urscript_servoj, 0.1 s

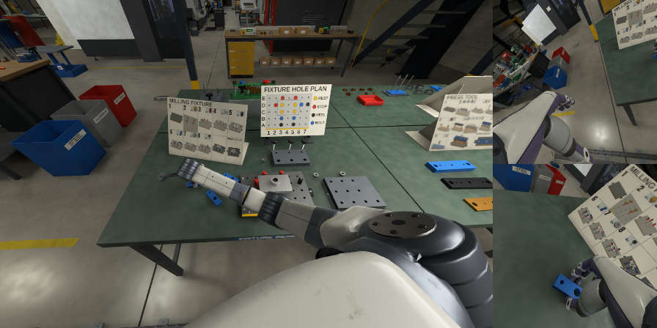R joints 39 4 -43 73 0 -76 51, 650 -43 875, 0 0 -100, 98 -19 0, 27, tips 14 25 125, 24 66 126, 6 67 125, -10 40 66, -21 39 59. L joints -9 75 46 119 80 -94 18, 411 464 1216, 0 0 -100, -100 0 0, 96, tips 15 12 123, 21 -106 124, 4 -106 125, -13 -107 122, -28 -104 102. Torso joints 784. Base. Head -28 47. Camera 119 -37 1496, 61 -32 -73, -47 -88 0
servoj([0.6755, 0.0673, -0.7429, 1.2774, -0.0068, -1.3339, 0.8962]) # right
rq_move(184) # right
set_thumb([0.014, 0.025, 0.125]) # right
set_index([0.024, 0.066, 0.126]) # right
set_middle([0.006, 0.067, 0.125]) # right
set_ring([-0.010, 0.040, 0.066]) # right
set_little([-0.021, 0.039, 0.059]) # right
servoj([-0.1493, 1.3023, 0.7978, 2.0767, 1.3998, -1.6476, 0.3065]) # left
rq_move(0) # left
set_thumb([0.015, 0.012, 0.123]) # left
set_index([0.021, -0.106, 0.124]) # left
set_middle([0.004, -0.106, 0.125]) # left
set_ring([-0.013, -0.107, 0.122]) # left
set_little([-0.028, -0.104, 0.102]) # left
set_torso([0.784])
set_base([0.000, 0.000, 0.0000])
set_head([-0.4850, 0.8126])

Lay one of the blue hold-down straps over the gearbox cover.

servoj([0.6746, 0.0667, -0.7442, 1.2699, -0.0090, -1.3287, 0.8975]) # right
rq_move(228) # right
set_thumb([0.015, 0.027, 0.124]) # right
set_index([0.024, 0.064, 0.125]) # right
set_middle([0.007, 0.066, 0.125]) # right
set_ring([-0.010, 0.040, 0.067]) # right
servoj([-0.1493, 1.3062, 0.7942, 2.0742, 1.4006, -1.6440, 0.3075]) # left
set_base([0.000, 0.000, -0.0001])
